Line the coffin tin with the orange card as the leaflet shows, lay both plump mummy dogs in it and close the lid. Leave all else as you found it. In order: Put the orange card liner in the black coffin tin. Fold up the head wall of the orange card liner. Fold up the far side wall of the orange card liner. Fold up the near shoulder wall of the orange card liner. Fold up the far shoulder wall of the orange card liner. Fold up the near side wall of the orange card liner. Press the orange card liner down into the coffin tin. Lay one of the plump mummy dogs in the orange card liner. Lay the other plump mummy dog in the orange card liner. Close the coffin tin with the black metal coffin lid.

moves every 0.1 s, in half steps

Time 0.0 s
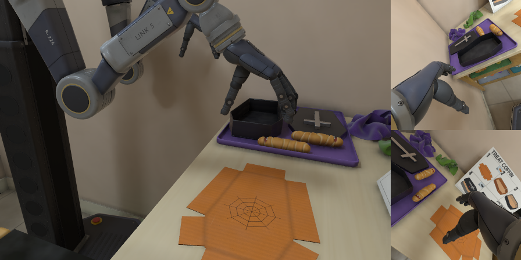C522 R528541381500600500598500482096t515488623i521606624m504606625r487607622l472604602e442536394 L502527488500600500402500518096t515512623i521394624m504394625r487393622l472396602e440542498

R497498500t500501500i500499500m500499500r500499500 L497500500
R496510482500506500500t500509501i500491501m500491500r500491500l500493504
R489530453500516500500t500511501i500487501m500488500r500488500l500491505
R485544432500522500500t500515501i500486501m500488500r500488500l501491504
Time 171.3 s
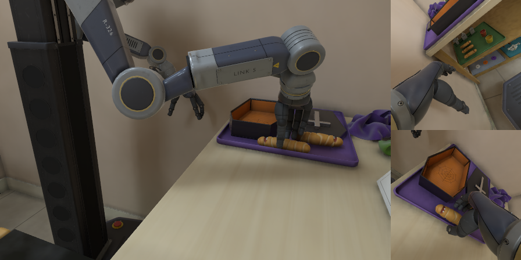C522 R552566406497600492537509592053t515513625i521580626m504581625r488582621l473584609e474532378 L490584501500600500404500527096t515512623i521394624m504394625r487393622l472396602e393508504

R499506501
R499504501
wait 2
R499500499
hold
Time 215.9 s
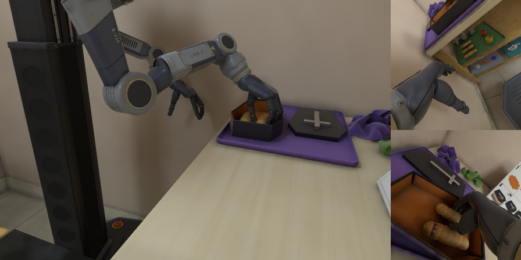C522 R549567440510599496593490464028t514524624i521567625m504568625r488566621l473564609e463537399 L490584501500600500404500527096t515512623i521394624m504394625r487393622l472396602e393508504

hold
Rt500512497i500493498r500498499
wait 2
Rt500511498r500499500
R497500500t500505499i500497499m500499500
Rt500499500i500501500m500501500r500501500
Rt500498500i500502500m500502500r500502500l500502500
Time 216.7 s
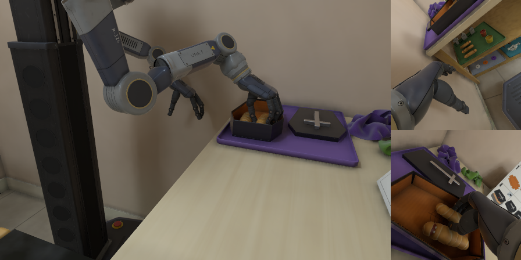C522 R549567440510599496593490464030t515523624i521568625m504569625r488567621l473564609e463537399 L490584501500600500404500527096t515512623i521394624m504394625r487393622l472396602e393508504

Rt500497500i500503500m500503500r500503500l500504500
Rt500497500i500503500m500503500r500503500l500504500
Rt500497500l500503500
hold
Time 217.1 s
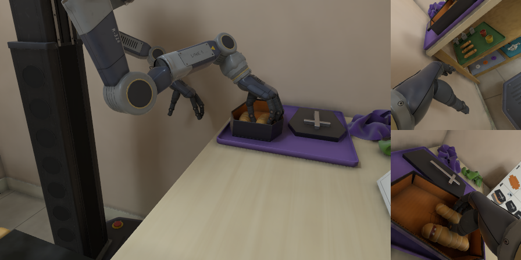C522 R549567440509599496593490464036t514521624i521571625m504572625r488570621l473569609e463537399 L490584501500600500404500527096t515512623i521394624m504394625r487393622l472396602e393508504

R499498499t500498500
Rt500498500
hold
R499496499
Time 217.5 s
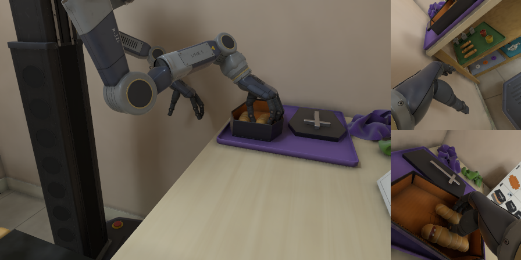C522 R549567440509599496593490464037t514519624i521571625m504572625r488570621l473569609e463537399 L490584501500600500404500527096t515512623i521394624m504394625r487393622l472396602e393508504

R497492500
R497488500t501500500
R497488500t500502500i500501500r500501500l500506500
R499490499r500502501
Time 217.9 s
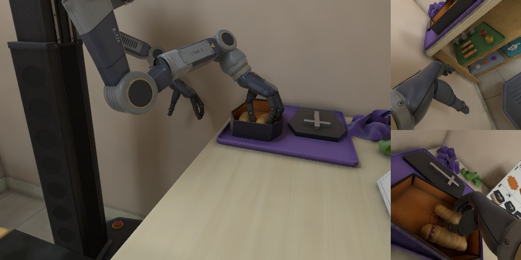C522 R549565440510599496593490464037t515519624i521572625m504572625r488570621l473572609e464537399 L490584501500600500404500527096t515512623i521394624m504394625r487393622l472396602e393508504

R499490499t500502500
R499482499r500502501
R499470499r500501500
R499464499
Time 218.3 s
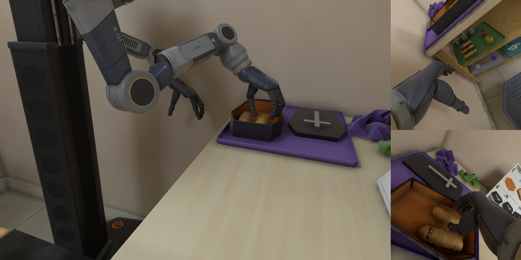C522 R549560440510599496593490464036t515521624i521572625m504572625r488573622l473575609e465537399 L490584501500600500404500527096t515512623i521394624m504394625r487393622l472396602e393508504

R497464500
R497464500
R499464499
R500474497
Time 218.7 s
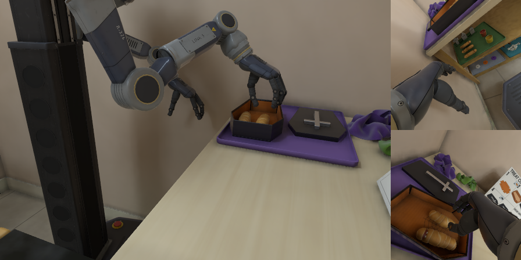C522 R549553440510599496593490464036t515521624i521572625m504572625r488573622l473575609e467536400 L490584501500600500404500527096t515512623i521394624m504394625r487393622l472396602e393508504

R499488499
hold
hold
hold
R499498499 L499502499
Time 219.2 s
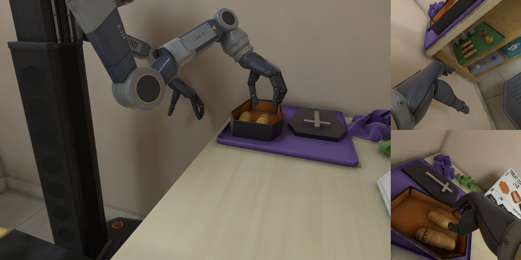C522 R549552440510599496593490464036t515521624i521572625m504572625r488573622l473575609e468535401 L490584501500600500404500527096t515512623i521394624m504394625r487393622l472396602e393508504

Re503506500 L499506499e500508500
Re507512501 L499514499e500516500
Re510518504 L497520500e500522500
R499496499e511522506 L497526500e500528500
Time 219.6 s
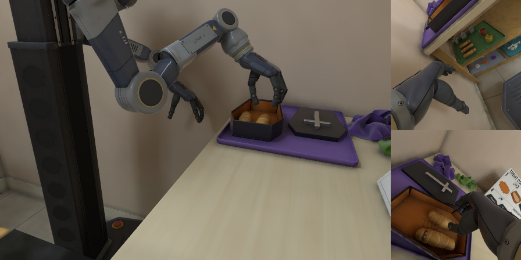C522 R549552440510599496593490464036t515521624i521572625m504572625r488573622l473575609e469538401 L490588501500600500404500527096t515512623i521394624m504394625r487393622l472396602e393511504

Re513526507 L499530499e500532500
Re516528507 L499534499e500536500
Re518528507 L499538499e500540500
Re520528508 L499540499e500540500
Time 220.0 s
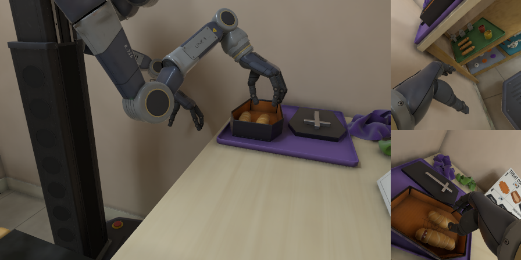C522 R549552440510599496593490464036t515521624i521572625m504572625r488573622l473575609e472544403 L490597501500600500404500527096t515512623i521394624m504394625r487393622l472396602e393518504

Re519528510 L499538499e500540500
Re519528510 L499538499e500540500
Re519524510 L499536501e500538500
Re517522508 L499532501e500534500
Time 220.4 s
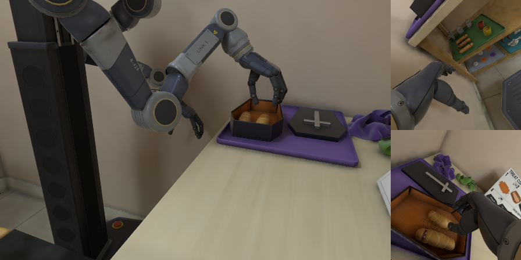C522 R549552440510599496593490464036t515521624i521572625m504572625r488573622l473575609e476550405 L490604501500600500404500527096t515512623i521394624m504394625r487393622l472396602e393527504

Re513518507 L499526499e500528500
R497500500e510514504 L499520499e500522500
R497500500e509510503 L499514499e500516500
L499508499e500510500
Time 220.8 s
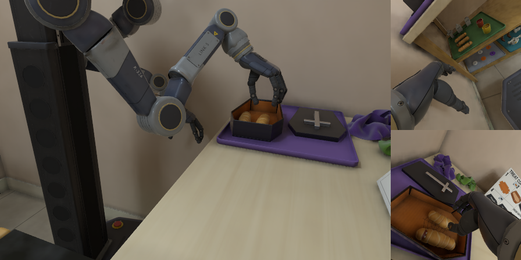C522 R549552440509599496593490464036t515521624i521572625m504572625r488573622l473575609e479553406 L490609501500600500404500527096t515512623i521394624m504394625r487393622l472396602e393532504

hold
L497500500
hold
R499500499
L499500499
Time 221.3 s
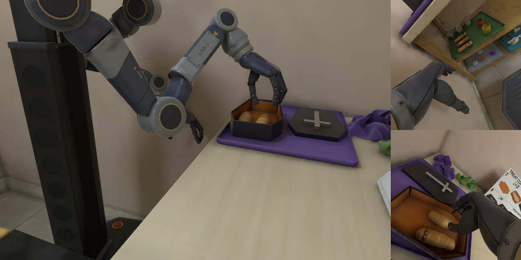C522 R549552440510599496593490464036t515521624i521572625m504572625r488573622l473575609e479553406 L490609501500600500404500527096t515512623i521394624m504394625r487393622l472396602e393532504

R510498501
R533494507500500503500
R551494511503500506500
R558496512503502506500
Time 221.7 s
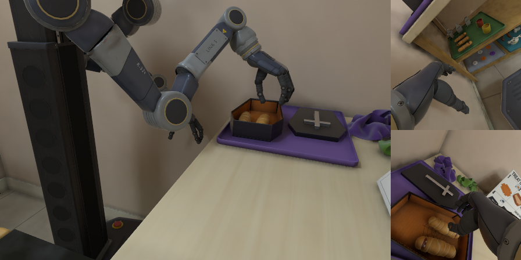C522 R555551442507600497593492464036t515521624i521572625m504572625r488573622l473575609e483549408 L490609501500600500404500527096t515512623i521394624m504394625r487393622l472396602e393533504

R557496511503502506500
R555494512503500506500
R552496512
R548502514501500501500
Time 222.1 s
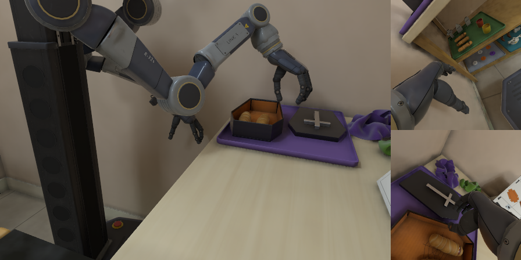C522 R568551444503600498593497463036t515521624i521572625m504572625r488573622l473575609e490541411 L490609501500600500404500527096t515512623i521394624m504394625r487393622l472396602e393532504

R547508515
R550508515
R551508513
R551508513
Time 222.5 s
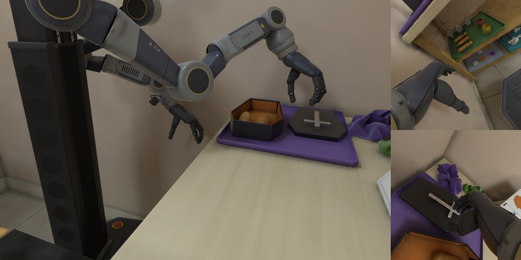C522 R579553448502600498593498463036t515521624i521572625m504572625r488573622l473575609e495533415 L490609501500600500404500527096t515512623i521394624m504394625r487393622l472396602e393532504

R550508515
R550510515
R541512509
R523516503
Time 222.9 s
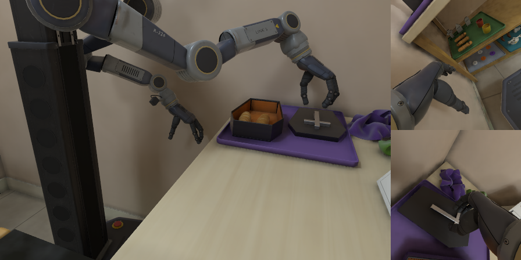C522 R590556451502600499593498463036t515521624i521572625m504572625r488573622l473575609e500522419 L490609501500600500404500527096t515512623i521394624m504394625r487393622l472396602e393532504

R510520498
R506522497
R504516496
R500508497
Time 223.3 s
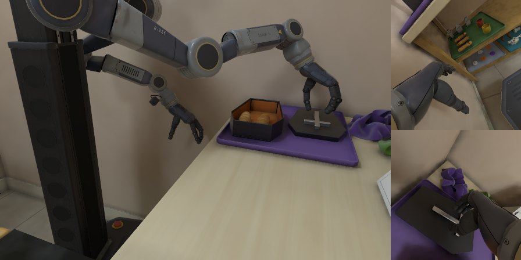C522 R592560451502600499593498463036t515521624i521572625m504572625r488573622l473575609e500522419 L490609501500600500404500527096t515512623i521394624m504394625r487393622l472396602e393532504

hold
hold
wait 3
R500498497
hold
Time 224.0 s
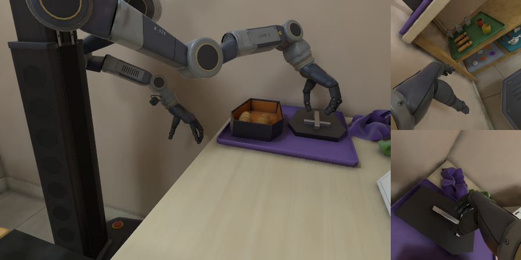C522 R592561451502600499593497463036t515521624i521572625m504572625r488573622l473575609e500522419 L490609501500600500404500527096t515512623i521394624m504394625r487393622l472396602e393532504

hold
hold
R496506499
R496514499
R497518500501502499500
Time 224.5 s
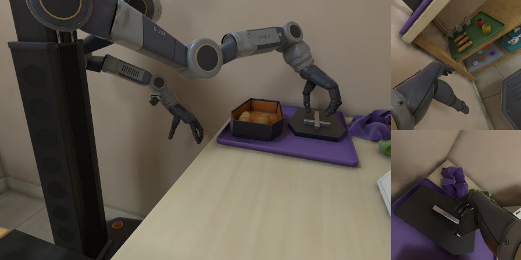C522 R592562451502600499593497463036t515521624i521572625m504572625r488573622l473575609e500522419 L490609501500600500404500527096t515512623i521394624m504394625r487393622l472396602e393532504

R496516501
R494510500
hold
hold
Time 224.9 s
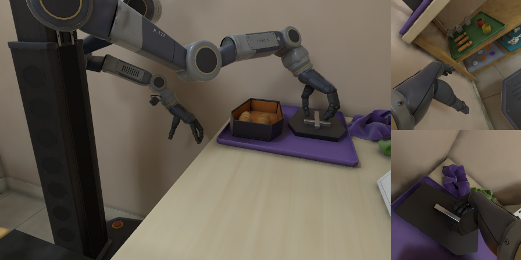C522 R592565451503600499593497462036t515521624i521572625m504572625r488573622l473575609e499523419 L490609501500600500404500527096t515512623i521394624m504394625r487393622l472396602e393532504

hold
R499500499
hold
R499502499
R499504499
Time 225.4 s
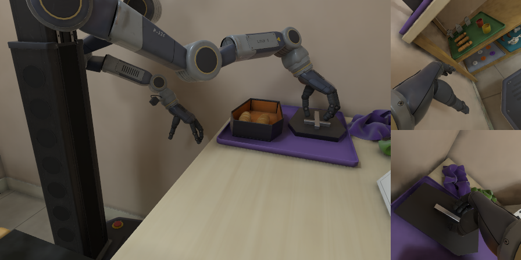C522 R592565451503600499593497462036t515521624i521572625m504572625r488573622l473575609e499523419 L490609501500600500404500527096t515512623i521394624m504394625r487393622l472396602e393532504

R499504499
R499502499
R499502499500498500500
R500502500
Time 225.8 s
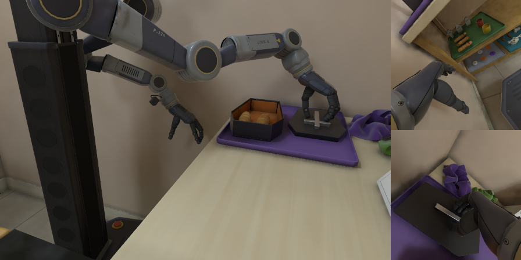C522 R592566451503600499593497463036t515521624i521572625m504572625r488573622l473575609e499523419 L490609501500600500404500527096t515512623i521394624m504394625r487393622l472396602e393532504

R499504499
R499502499
R499504499
R499498499
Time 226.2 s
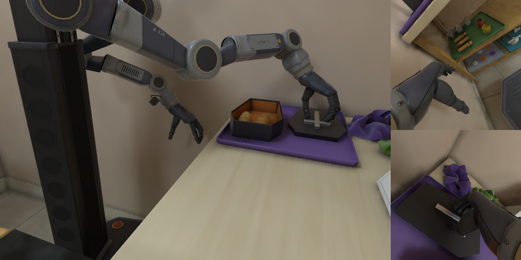C522 R592566451503600499593497463036t514521624i521572625m504572625r488573622l473575609e499523419 L490609501500600500404500527096t515512623i521394624m504394625r487393622l472396602e393532504

Rt501501500
hold
hold
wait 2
R499500499500500503500
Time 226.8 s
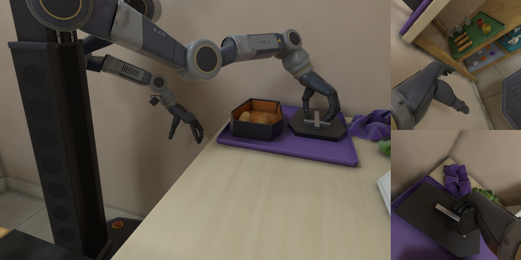C522 R592566451503600499593497463036t515521624i521572625m504572625r488573622l473575609e499523419 L490609501500600500404500527096t515512623i521394624m504394625r487393622l472396602e393532504

R497500500500500506500
R497498500501500504500
hold
hold
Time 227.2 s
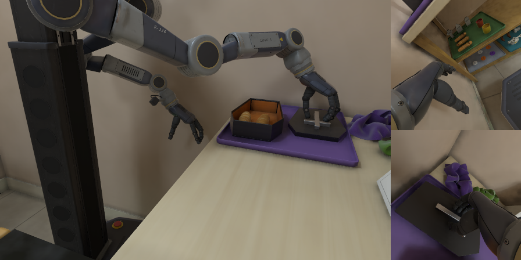C522 R592567451500600500593500463035t515522624i521572625m504572625r488573622l473575609e500521420 L490609501500600500404500527096t515512623i521394624m504394625r487393622l472396602e393532504

hold
Rt501512501i501495501m499494502
Ri501491499m499493500
Rt501513500i501491499m500493500
Rt501514498i500489498m500491498
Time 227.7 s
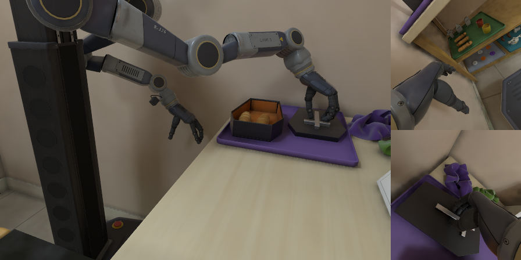C522 R592566451500600500593500463020t516531625i522566625m503567626r488573622l473575609e500521420 L490609501500600500404500527096t515512623i521394624m504394625r487393622l472396602e393532504

Rt501514497i499491498m501491498
Rt502521494i499491498m501491498
Rt502522493i499490497m501491497
Rt501522493
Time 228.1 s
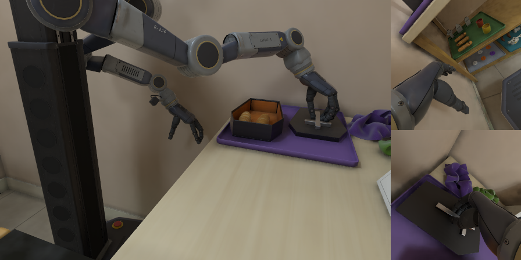C522 R592566451500600500593500463009t517538625i522562625m504562626r488573622l473575609e500521420 L490609501500600500404500527096t515512623i521394624m504394625r487393622l472396602e393532504

Rt500522492
Rt499521492
Rt498519493
Rt497518493
hold
R497496497
R497494497
R499490499
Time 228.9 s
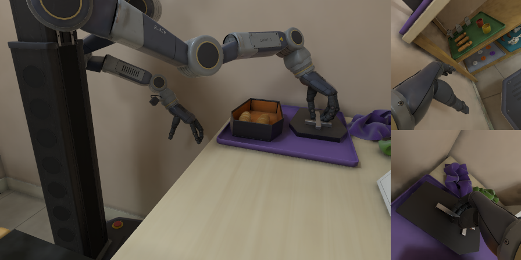C522 R592566451500600500593500463009t515538625i522561625m504562626r488573622l473575609e500521420 L490609501500600500404500527096t515512623i521394624m504394625r487393622l472396602e393532504

R499486501
R499484501
R497486500
R497480497
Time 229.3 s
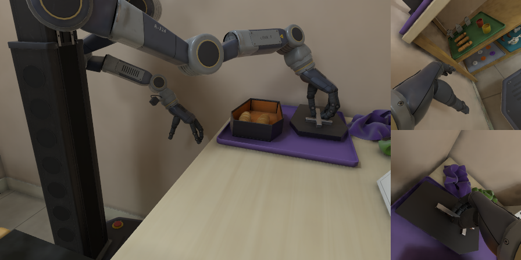C522 R592564452500600500593500463009t515538625i522561625m504562626r488573622l473575609e500520420 L490609501500600500404500527096t515512623i521394624m504394625r487393622l472396602e393532504

R497474497
R496474499
R494474500
R494476500
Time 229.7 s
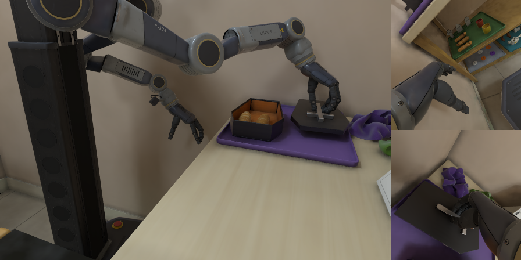C522 R592559451500600500593500463009t514538625i522561625m504562626r488573622l473575609e501519420 L490609501500600500404500527096t515512623i521394624m504394625r487393622l472396602e393532504

R494474500
R496474499
R496476499
R496476499
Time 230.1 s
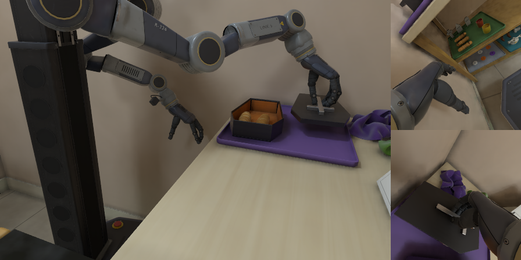C522 R591555452500600500593500463009t514538625i522561625m504562626r488573622l473575609e501518420 L490609501500600500404500527096t515512623i521394624m504394625r487393622l472396602e393532504

R496476499
R496484499
hold
hold
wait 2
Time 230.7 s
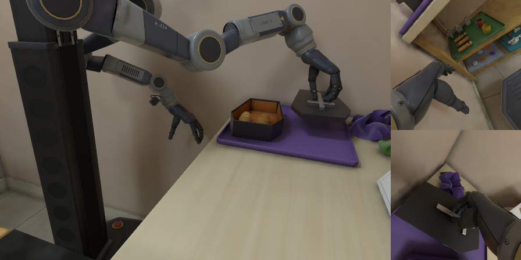C522 R591551452500600500593500463009t514538625i522561625m504562626r488573622l473575609e501518420 L490609501500600500404500527096t515512623i521394624m504394625r487393622l472396602e393532504

R490496499500502500500
R480496497
R472496498499502501500
R469494498497502500500
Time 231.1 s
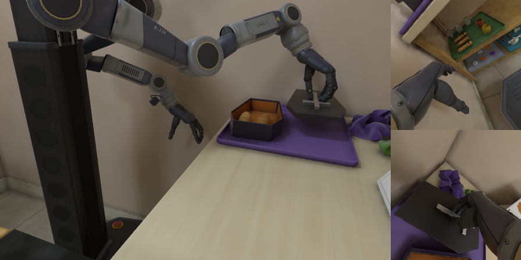C522 R587551452499600499592500462009t514538625i522561625m504562626r488573622l473575609e500521419 L490609501500600500404500527096t515512623i521394624m504394625r487393622l472396602e393532504

R467492499
R466492498499502501500
R463494498
R460494498497502500500
